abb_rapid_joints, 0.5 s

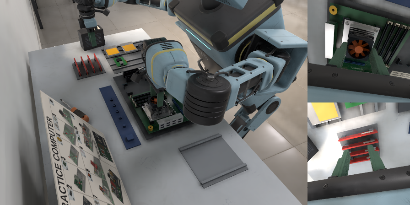R joints 114 66 -70 102 -90 104 -145, 494 -396 142, 0 0 -100, 0 100 0, 40. L joints 133 26 -97 125 98 -82 98, 369 64 101, 0 0 -100, 1 -100 0, 49. Torso joints 354. Base. Camera 659 735 732, -29 -69 -66, -92 40 -2
T_ROB_R: MoveAbsJ [113.8,66.2,-69.8,102.1,-89.7,104.0,-144.6], vmax, fine, tool0;
T_ROB_R: g_MoveTo 40.0;
T_ROB_L: MoveAbsJ [132.9,25.9,-97.2,124.6,97.9,-82.1,98.0], vmax, fine, tool0;
T_ROB_L: g_MoveTo 48.9;
Set_torso [353.5];
Set_base [0.0,0.0,0.0];

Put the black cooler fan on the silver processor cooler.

T_ROB_L: MoveAbsJ [132.5,25.9,-97.4,124.9,97.4,-81.9,97.9], vmax, fine, tool0;
T_ROB_L: g_MoveTo 35.0;
